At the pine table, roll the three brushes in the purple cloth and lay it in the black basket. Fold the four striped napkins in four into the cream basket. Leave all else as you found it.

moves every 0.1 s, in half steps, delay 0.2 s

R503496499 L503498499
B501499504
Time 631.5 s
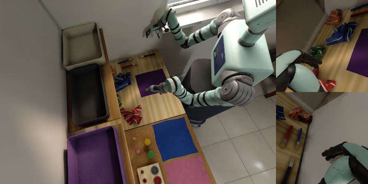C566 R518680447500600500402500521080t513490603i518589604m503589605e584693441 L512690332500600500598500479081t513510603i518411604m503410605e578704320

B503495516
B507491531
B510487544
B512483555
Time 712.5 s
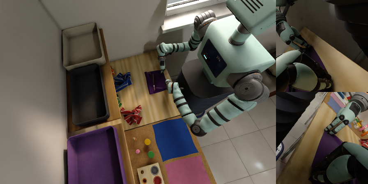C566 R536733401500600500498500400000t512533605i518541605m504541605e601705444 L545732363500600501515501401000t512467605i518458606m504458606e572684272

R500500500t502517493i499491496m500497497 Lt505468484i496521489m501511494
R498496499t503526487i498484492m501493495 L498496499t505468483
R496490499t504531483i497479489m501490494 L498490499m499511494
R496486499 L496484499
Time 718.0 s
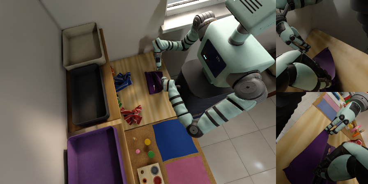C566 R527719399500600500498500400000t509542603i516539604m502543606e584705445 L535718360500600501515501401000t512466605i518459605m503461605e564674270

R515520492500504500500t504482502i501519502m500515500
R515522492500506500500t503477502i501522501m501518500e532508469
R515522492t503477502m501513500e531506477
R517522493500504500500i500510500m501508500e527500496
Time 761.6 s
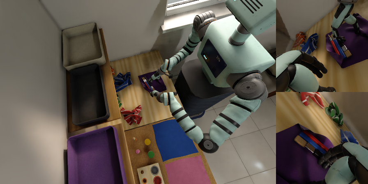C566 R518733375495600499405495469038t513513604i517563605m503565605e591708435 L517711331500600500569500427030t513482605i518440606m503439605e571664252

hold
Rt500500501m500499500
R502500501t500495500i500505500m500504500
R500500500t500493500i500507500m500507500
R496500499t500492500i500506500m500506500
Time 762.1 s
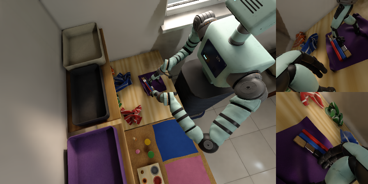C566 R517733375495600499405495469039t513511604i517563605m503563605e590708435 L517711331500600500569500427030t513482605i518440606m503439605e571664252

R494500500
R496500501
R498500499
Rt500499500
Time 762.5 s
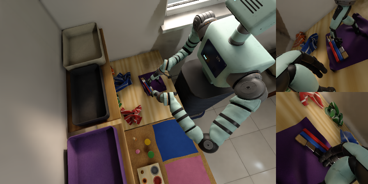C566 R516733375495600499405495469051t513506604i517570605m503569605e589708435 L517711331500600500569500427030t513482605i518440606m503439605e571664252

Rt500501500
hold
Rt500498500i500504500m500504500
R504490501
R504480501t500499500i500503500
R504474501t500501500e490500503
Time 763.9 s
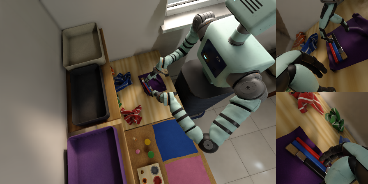C566 R510726372499600500408499460056t513505604i518573605m503573605e578708432 L517711331500600500569500427030t513482605i518440606m503439605e571664252

R471508492500492500500
R480510495500496500500
R494512498
R502512501
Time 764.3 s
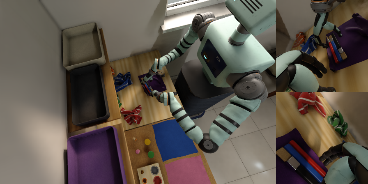C566 R503728370500600500411500454056t513505604i518573605m503573605e571706432 L517711331500600500569500427030t513482605i518440606m503439605e572664252

R504514501
R502514501
R500512500
R502506501
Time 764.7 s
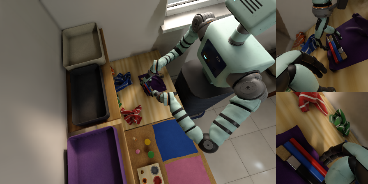C566 R502731370500600500411500454056t513505604i518573605m503573605e571706432 L517711331500600500569500427030t513482605i518440606m503439605e572664252

hold
hold
hold
hold
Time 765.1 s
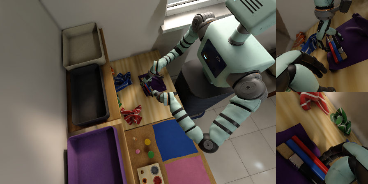C566 R502733370500600500411500454056t513505604i518573605m503573605e571706433 L517711331500600500569500427030t513482605i518440606m503439605e572664252

Rt500503500i500498500m500497500
Rt500505500i500496500m500495500
Rt500505500
Rt500505500i500496500m500495500
Rt500505500i500495500m500495500
Rm500495500
Rt500504500i500495500m500495500
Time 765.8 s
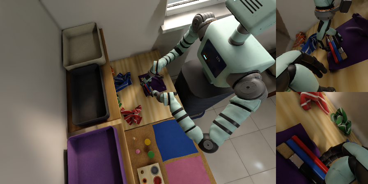C566 R502733370500600500411500454047t513509604i517570605m503568605e571706433 L517711331500600500569500427030t513482605i518440606m503439605e572664252

Rt500504500i500495500m500495500
Rt500499500i500495500m500501500
Ri500495500m500501500
Rt500501500i500499500m500499500
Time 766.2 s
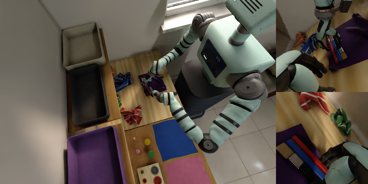C566 R502733370500600500411500454039t513513605i517565606m503564605e571706433 L517711331500600500569500427030t513482605i518440606m503439605e572664252

Rt500507499i500497499m500497499
Rt500509499i500496499
hold
Rm500497500
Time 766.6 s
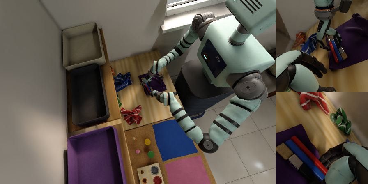C566 R502733370500600500411500454039t513512605i517563606m503563605e571706433 L517711331500600500569500427030t513482605i518440606m503439605e572664252

hold
hold
hold
Ri500495499
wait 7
R502496501
R502492501
R502488501t500508499
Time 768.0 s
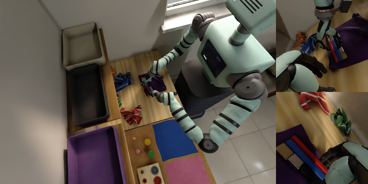C566 R502733370500600500411500454037t513513604i518563605m503563605e571706433 L517711331500600500569500427030t513482605i518440606m503439605e572664252

R502488501
R502490501
R504490501
R509492503500502500500
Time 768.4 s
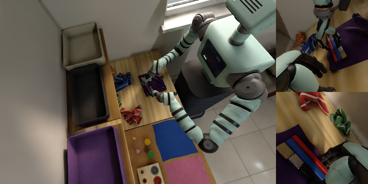C566 R502732370500600500411500454037t513513604i518563605m503563605e571706433 L517711331500600500569500427030t513482605i518440606m503439605e572664252

R515494505500506500500
R517496506500508500500
R515496505500508500500
R515496505500508500500
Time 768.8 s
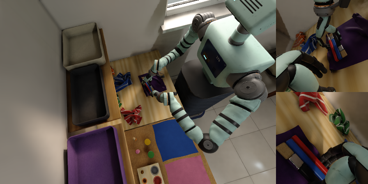C566 R504731371500600500410500456037t513513604i518563605m503563605e573707432 L517711331500600500569500427030t513482605i518440606m503439605e572664252

R515496507500506500500
R511496504500504500500
hold
hold
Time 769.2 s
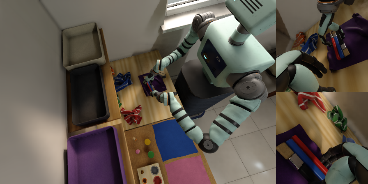C566 R507731372500600500408500461037t513513604i518563605m503563605e576708432 L517711331500600500569500427030t513482605i518440606m503439605e572664252

hold
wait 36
R513496504500502500500
R525498508500504500500
R530498510500506500500e524502510
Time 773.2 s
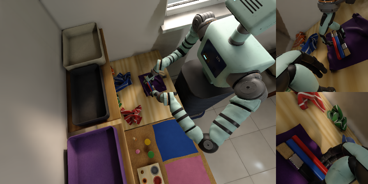C566 R507731372500600500408500461037t513513604i518563605m503563605e577708431 L517711331500600500569500427030t513482605i518440606m503439605e572664252

R530498510500506500500
R528498510500506500500
R528498510500506500500
R528498510500506500500
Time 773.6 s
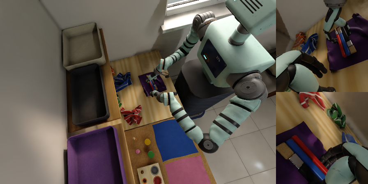C566 R513731374500600500406500465037t513513604i518563605m503563605e582708433 L517711331500600500569500427030t513482605i518440606m503439605e572664252

R528500510500504500500
R518504508500502500500
R507506504
R502508501
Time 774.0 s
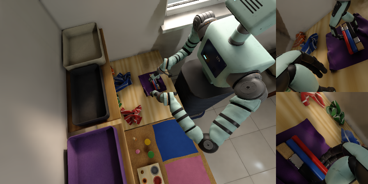C566 R519731376500600500405500469037t513513604i518563605m503563605e589708434 L517711331500600500569500427030t513482605i518440606m503439605e572664252

R502508501
hold
hold
hold
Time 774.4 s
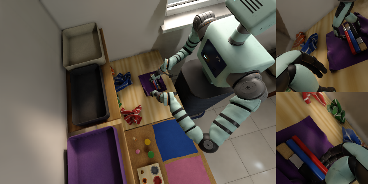C566 R520733376500600500405500469037t513513604i518563605m503563605e590708435 L517711331500600500569500427030t513482605i518440606m503439605e571664252

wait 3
Rt500506500i500497500m500498500
Rt500501500i500502500m500503500
Rt500496500i500507500m500507500
Rt500495500i500508500m500508500
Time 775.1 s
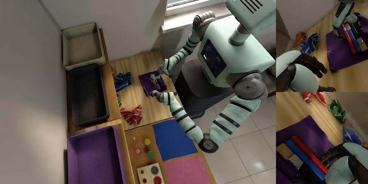C566 R520733376500600500405500469037t513513604i518563605m503563605e590708435 L517711331500600500569500427030t513482605i518440606m503439605e571664252

Rt500494500
Rt500496500
Rt500498500
hold
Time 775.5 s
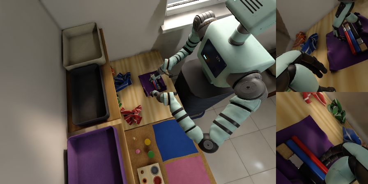C566 R520733376500600500405500469050t512508605i518571605m503571606e590708435 L517711331500600500569500427030t513482605i518440606m503439605e571664252

hold
hold
R502488501
R502478501
R500476500e491500497
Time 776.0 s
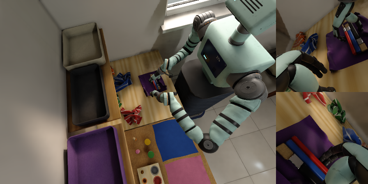C566 R520733376500600500405500469051t512507605i518571605m503571606e590708435 L517711331500600500569500427030t513482605i518440606m503439605e571664252

R499476502e484500503
R501476503e488500498
R501476504e493502496
R501474517500490500500
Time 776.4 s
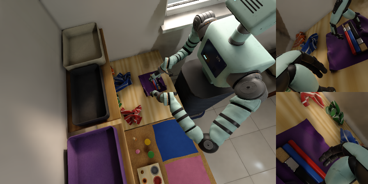C566 R520729376500600500405500469051t512507605i518571605m503571606e589708435 L517711331500600500569500427030t513482605i518440606m503439605e572664252

R498474531500480500500
R496476537500476500500
R495476539500476500500
R495476539500476500500
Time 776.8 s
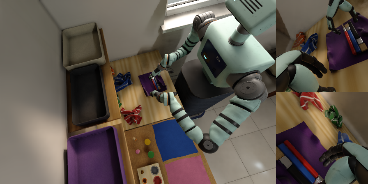C566 R519724380500600500407500462051t512507605i518571605m503571606e587708438 L517711331500600500569500427030t513482605i518440606m503439605e571664252

R497478535500478500500
R497484520500486500500
hold
hold
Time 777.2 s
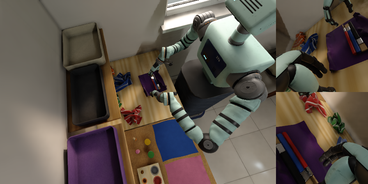C566 R518719388500600500416499446051t512507605i518571605m503571606e583704449 L517711331500600500569500427030t513482605i518440606m503439605e571664252

hold
hold
R504498501
R503498505503496499500e499500497
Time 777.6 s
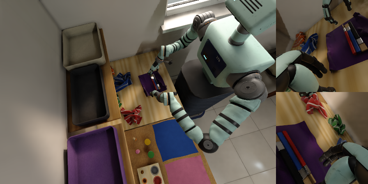C566 R518719389500600500417500444051t512507605i518571605m503571606e582703450 L517711331500600500569500427030t513482605i518440606m503439605e571664252

R504502512506482494500e499504489
R509504522508464488500e503510478
R513502530508446488500e505512468
R516498533503434492500e505514461
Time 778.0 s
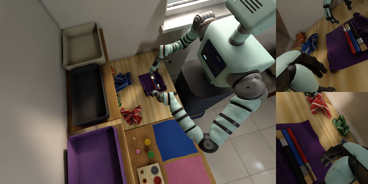C566 R518719391503600503423504436051t512507605i518571605m503571606e582704450 L517711331500600500569500427030t513482605i518440606m503439605e571664252

R517494531494428498500e505512460
R514492526488434504500e504510463
R511492518489450509500e501506473
R505496510494472506500e499504485
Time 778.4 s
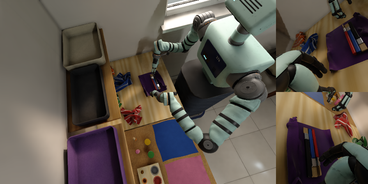C566 R521719398504600504463505407051t512507605i518571605m503571606e584707442 L517711331500600500569500427030t513482605i518440606m503439605e571664252

hold
R502496501500498500500
hold
hold
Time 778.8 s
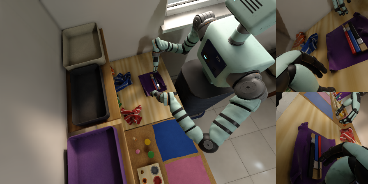C566 R521719400500600500480500402051t512507605i518571605m503571606e585707438 L517711331500600500569500427030t513482605i518440606m503439605e571664252

Rt500504500i500496500m500496500 L513500519500512500500t500502500i500497500m500498500
Rt500505500i500495500m500495500 L526502536500524500500
Ri500495500m500495500 L530504542502530501500
R502498501t500504500i500495500m500495500 L528504541502530501500
